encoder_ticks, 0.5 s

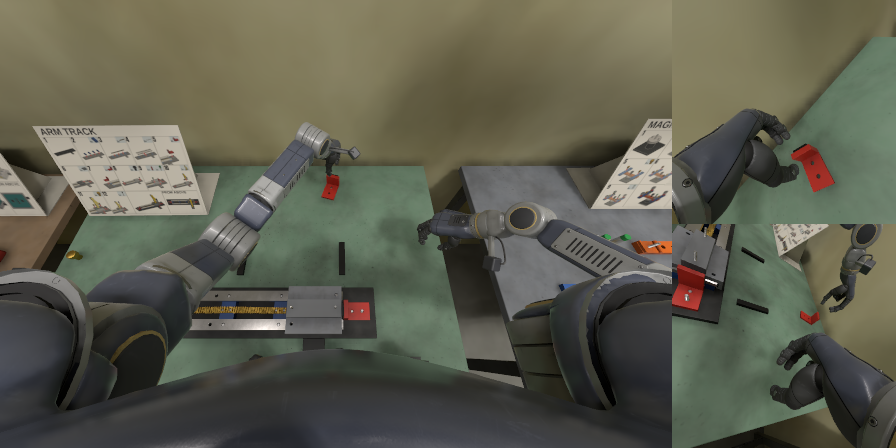R joints 88 76 -121 103 102 -38 -58, 362 -270 132, 0 0 -100, 50 87 0, 32, tips 15 23 125, 24 70 126, 7 70 125, -10 40 66, -21 39 60. L joints -3 47 -36 50 15 -56 16, 650 12 118, -1 1 -100, -96 28 1, 40, tips 15 -19 125, 23 -74 126, 6 -74 126, -10 -40 66, -21 -39 59. Torso joints 753. Base. Head 0 62. Camera 99 -2 745, 47 0 -88, 0 -100 0
3048,2916,675,3224,3208,1611,1384,32,15,23,125,24,70,126,7,70,125,-10,40,66,-21,39,60,2017,2579,1640,2619,2222,1415,2230,40,15,-19,125,23,-74,126,6,-74,126,-10,-40,66,-21,-39,59,753,0,0,2048,2048,2754

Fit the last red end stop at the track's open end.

3048,2916,674,3224,3208,1611,1384,32,16,23,125,24,70,126,7,70,125,-10,40,66,-21,39,60,1985,2604,1653,2480,2262,1529,2182,38,15,-20,124,24,-73,126,6,-74,125,-10,-40,66,-21,-40,59,753,0,0,2048,2048,2753
